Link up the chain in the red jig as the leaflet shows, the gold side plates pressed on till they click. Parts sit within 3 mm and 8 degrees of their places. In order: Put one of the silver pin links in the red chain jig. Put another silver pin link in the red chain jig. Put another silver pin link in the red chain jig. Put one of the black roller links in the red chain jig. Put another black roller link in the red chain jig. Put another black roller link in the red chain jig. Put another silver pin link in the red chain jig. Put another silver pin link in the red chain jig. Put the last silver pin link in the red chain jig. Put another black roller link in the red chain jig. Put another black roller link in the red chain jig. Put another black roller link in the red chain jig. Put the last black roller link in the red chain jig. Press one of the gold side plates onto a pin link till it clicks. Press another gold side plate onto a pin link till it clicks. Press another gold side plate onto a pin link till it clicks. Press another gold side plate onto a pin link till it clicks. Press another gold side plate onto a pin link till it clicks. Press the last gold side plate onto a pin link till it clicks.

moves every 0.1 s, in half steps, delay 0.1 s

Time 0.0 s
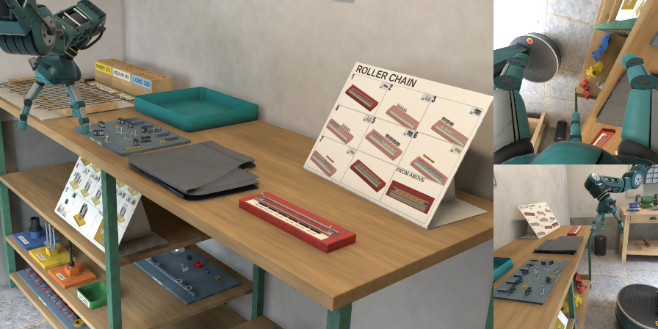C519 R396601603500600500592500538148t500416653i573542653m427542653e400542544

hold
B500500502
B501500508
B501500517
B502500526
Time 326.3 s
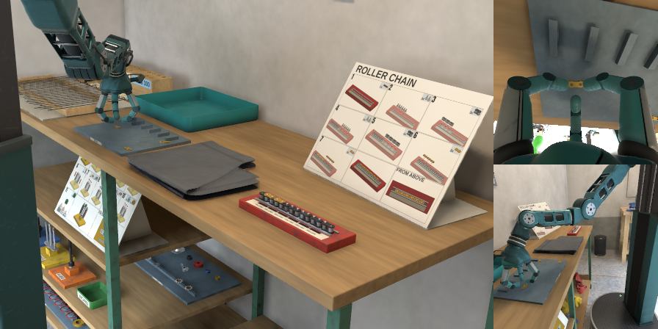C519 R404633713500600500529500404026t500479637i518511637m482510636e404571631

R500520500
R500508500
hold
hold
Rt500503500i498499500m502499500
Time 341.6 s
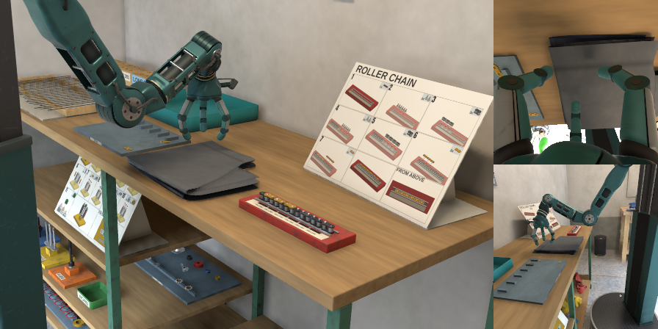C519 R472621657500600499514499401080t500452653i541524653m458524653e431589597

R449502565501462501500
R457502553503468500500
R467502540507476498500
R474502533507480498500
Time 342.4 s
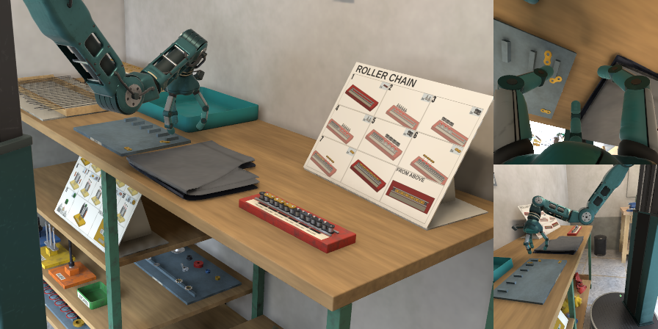C519 R456622677501600505553504415080t500452653i541524653m458524653e428585608

R471504533508480497500
R470506538510478496500
R467508538511476494500
R474508530513480495500
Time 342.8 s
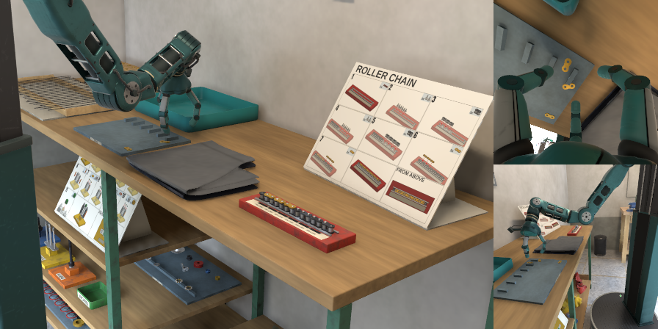C519 R450623685503599512565507425080t500452653i541524653m458524653e427584610

R482506519513488495500
R493502507508494497500
hold
hold
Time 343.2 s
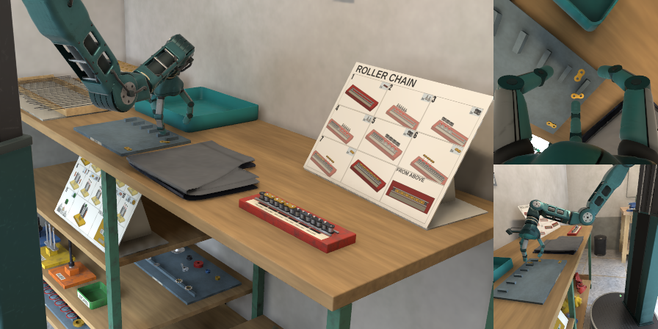C519 R446624690505598520573510433080t500452653i541524653m458524653e425584610

hold
hold
hold
hold
R499514499
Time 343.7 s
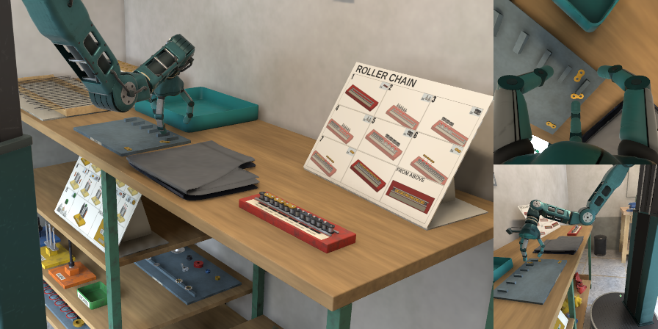C519 R446624690505598520573510433080t500452653i541524653m458524653e425584610

R497526500
R497528500
R500520500
R500514500
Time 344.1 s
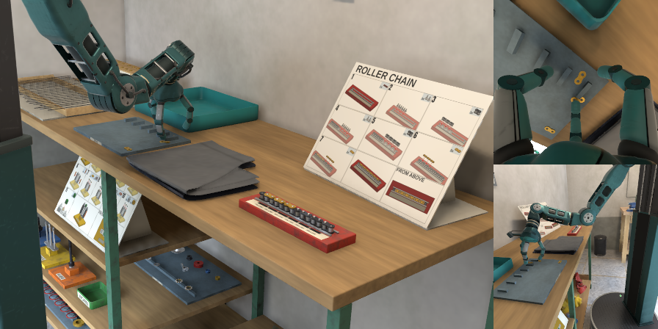C519 R445628690505598520573510433080t500452653i541524653m458524653e424585610

R500510500
R500508500
hold
R498506493m499501500
